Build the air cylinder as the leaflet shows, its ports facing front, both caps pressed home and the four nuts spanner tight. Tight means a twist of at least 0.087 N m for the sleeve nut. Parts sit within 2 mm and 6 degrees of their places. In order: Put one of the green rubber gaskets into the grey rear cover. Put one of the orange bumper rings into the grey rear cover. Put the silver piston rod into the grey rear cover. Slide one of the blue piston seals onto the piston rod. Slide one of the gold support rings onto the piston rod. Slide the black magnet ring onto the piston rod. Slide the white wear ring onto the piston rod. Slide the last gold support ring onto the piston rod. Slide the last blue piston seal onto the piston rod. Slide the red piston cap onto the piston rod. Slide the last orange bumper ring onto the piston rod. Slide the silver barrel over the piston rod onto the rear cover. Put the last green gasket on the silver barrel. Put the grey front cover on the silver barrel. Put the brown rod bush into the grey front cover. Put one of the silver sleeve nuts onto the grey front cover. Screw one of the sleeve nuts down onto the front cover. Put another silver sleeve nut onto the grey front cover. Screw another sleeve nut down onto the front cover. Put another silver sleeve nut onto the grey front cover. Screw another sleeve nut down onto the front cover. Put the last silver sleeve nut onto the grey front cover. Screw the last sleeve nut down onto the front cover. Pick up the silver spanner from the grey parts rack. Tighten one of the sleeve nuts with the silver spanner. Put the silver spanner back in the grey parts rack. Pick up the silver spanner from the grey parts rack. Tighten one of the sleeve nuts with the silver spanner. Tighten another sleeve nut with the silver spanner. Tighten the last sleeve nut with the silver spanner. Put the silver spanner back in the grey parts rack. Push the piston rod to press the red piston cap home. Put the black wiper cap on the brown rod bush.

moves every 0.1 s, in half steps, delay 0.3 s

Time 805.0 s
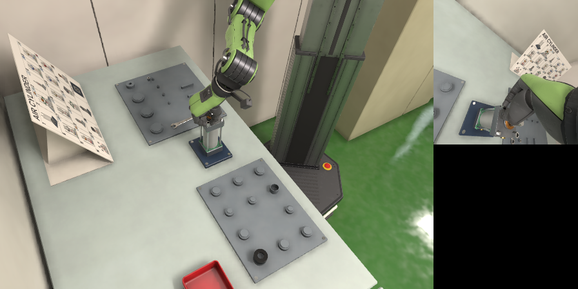C551 R498682414515596524402518488000t516537623i516558624m507544563r490542556e524638480

R501500501503528500500i501494498
R501500501501522501500t501504499i501495499r500501500
R501500501501514501500t500501500i500498500m500499501r500499501
Rt500498500i500501500
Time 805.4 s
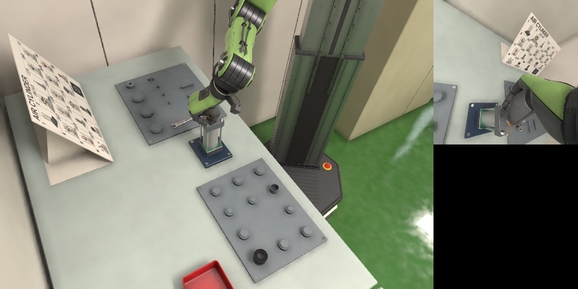C551 R498682414521596519403518515000t516540622i517555623m507545563r490543556e525637474

R500502500t500496500i500503499m500499502r500499501
Rt500496500r500500501
Ri499502500m500500502r500500502
Rt500496501i499503501m500499504r500499505
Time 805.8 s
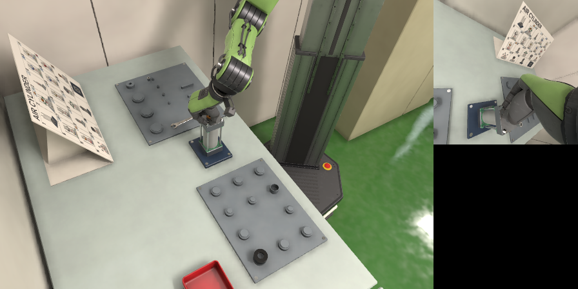C551 R498682414522596518404518523000t515539622i517556624m507544564r490542556e525637473

R501500499500494500500t500495502i499507502m499499509r500498509
R501498499497486500500t500500501i499502501m499500507r500499506
R500498500497476500500t500497501i499502501m499501505r500500504
R500500500499468499500
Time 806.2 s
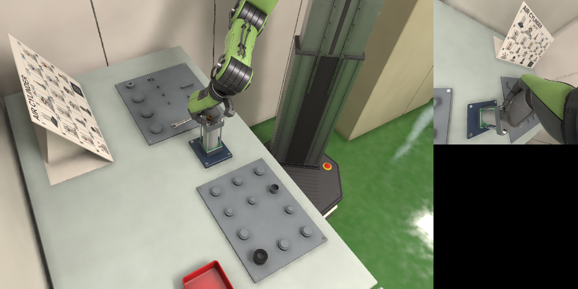C551 R498682414522596518404518523003t515534623i516560624m507543568r490541560e525637473

R503500500500466500500m500500501
R503500497500466500500
R503500497500466500500
R503500497501466501500
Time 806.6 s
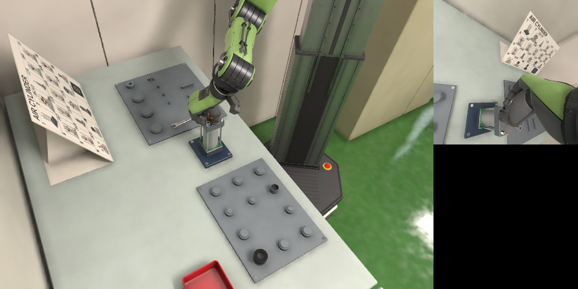C551 R498682415519596521402518508008t515531624i515564625m506544574r490541566e525637476

R503500500501466501500
R503500500501466501500
R503500500500466503500
R501500499502466504500
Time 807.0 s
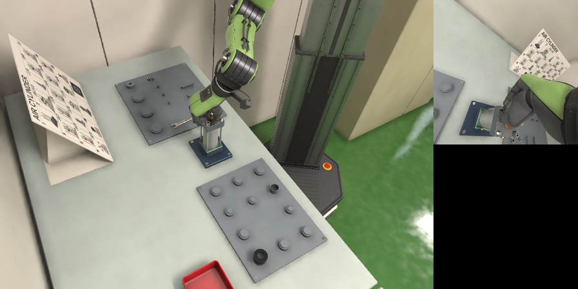C551 R498682414512596526404518480009t515530624i515564625m506544574r490541566e524638481

R503500497503468503500
R504500498504468504500t500502500i500498500
R504500498503472503500t500504499i500496499m500500499
R503502500503478503500t500502500i500498500m500499500
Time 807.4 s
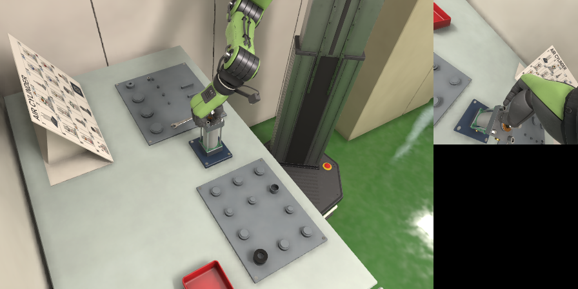C551 R498682415503596529411516457009t515530624i515564625m506544574r490541566e524638485

R503502500501488501500t500503499i500497499m500500499
Rt500499500i500501500m500500501
hold
Rt500500501i500502501
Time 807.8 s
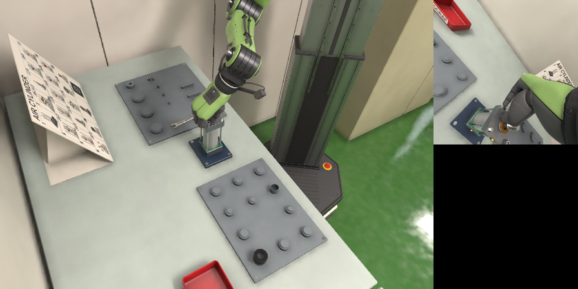C551 R498682414496595532420516442004t515533624i515561625m506543574r490541566e524638488

R500500500t500503501
Rt500504500m500500499
Rt500502499i500496499
Rt500506498i501491498m500500498r500500498
Rt501510497i502487496m500500497r500500497
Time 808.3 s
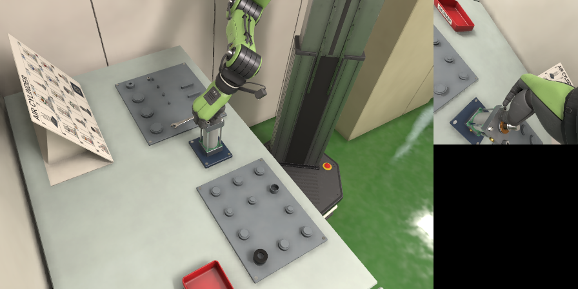C551 R498682414495595531420515442004t515534625i516563626m506544575r490541566e524638488

Rt501512496i502488496m500500497r500500497
R500498500499506499500m500500497r500500497
R500498500499514499500m500500497r500500497
R500498500497522497500m500500497r500500497
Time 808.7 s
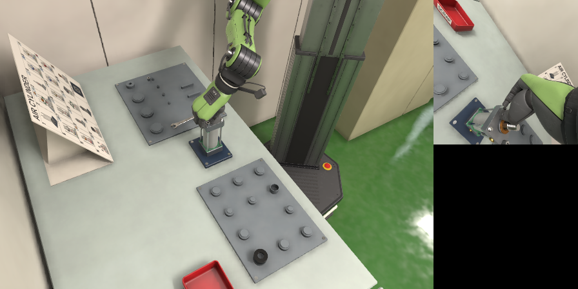C551 R498682414495595531420515442000t515537624i516558625m507544572r490541564e524638488

R500500500498528496500m500500497r500500497
R499500501498532496500
R499498501497534497500m500500497r500501497
R499498501497534497500
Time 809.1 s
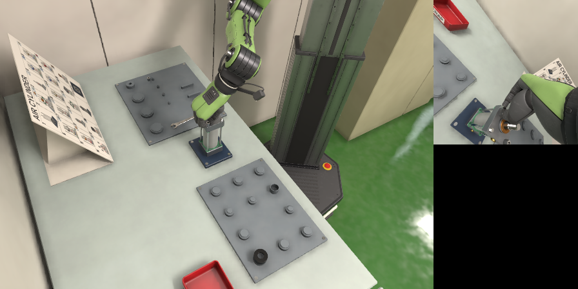C551 R498682414501595530414516451000t516537624i516558625m507544568r490541560e524638486

R499500501497534497500m500500497
R499500501499534499500r500501499
R499498501499534499500
R500500503499534499500m500501498
